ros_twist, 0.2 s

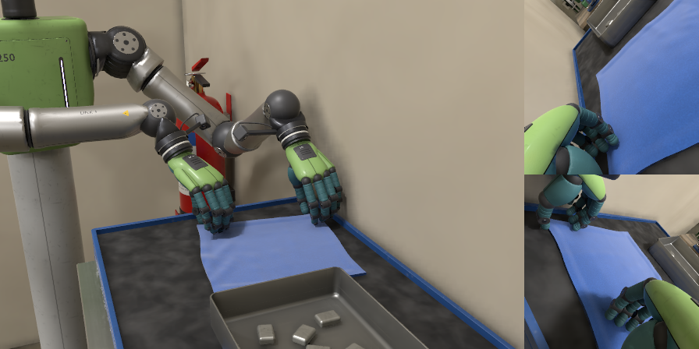R 567 222 977, 8 4 -100, 93 35 8, 41, tips 14 19 124, 21 75 125, 4 75 125, -12 76 122, -27 78 109. L 633 403 977, 11 13 -99, -98 18 -8, 42, tips 15 -19 124, 21 -75 125, 4 -75 125, -12 -76 122, -27 -78 109. Camera 1409 -155 1396, -82 47 -34, 50 86 -1

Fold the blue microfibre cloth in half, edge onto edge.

right_twist: {linear: {x: -0.001, y: -0.002, z: 0.004}, angular: {x: 0.00, y: 0.00, z: 0.00}}
right_gripper: {position: 0.042}
right_thumb: {thumb_x: 0.000, thumb_y: 0.000, thumb_z: 0.000}
right_index: {index_x: 0.000, index_y: 0.000, index_z: 0.000}
right_middle: {middle_x: 0.000, middle_y: 0.000, middle_z: 0.000}
right_ring: {ring_x: 0.000, ring_y: 0.000, ring_z: 0.000}
right_little: {little_x: 0.000, little_y: 0.000, little_z: 0.000}
left_twist: {linear: {x: 0.002, y: 0.000, z: -0.007}, angular: {x: -0.01, y: 0.03, z: 0.00}}
left_gripper: {position: 0.042}
left_thumb: {thumb_x: 0.000, thumb_y: 0.000, thumb_z: 0.000}
left_index: {index_x: 0.000, index_y: 0.000, index_z: 0.000}
left_middle: {middle_x: 0.000, middle_y: 0.000, middle_z: 0.000}
left_ring: {ring_x: 0.000, ring_y: 0.000, ring_z: 0.000}
left_little: {little_x: 0.000, little_y: 0.000, little_z: 0.000}
